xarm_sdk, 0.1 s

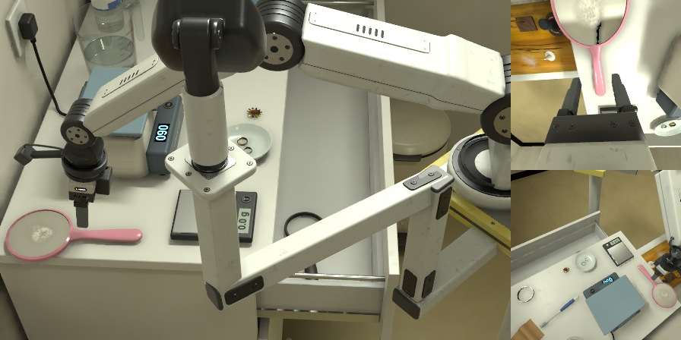R 582 418 277, 12 12 -99, 74 -67 0, 46. Camera -299 753 1239, 56 -44 -71, -65 -76 -4
arm.set_servo_cartesian([581.9, 418.3, 277.4, 179.9, -9.7, 47.7])
arm.set_gripper_position(579)

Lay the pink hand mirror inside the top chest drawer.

arm.set_servo_cartesian([583.2, 420.4, 277.1, 179.9, -10.0, 47.7])
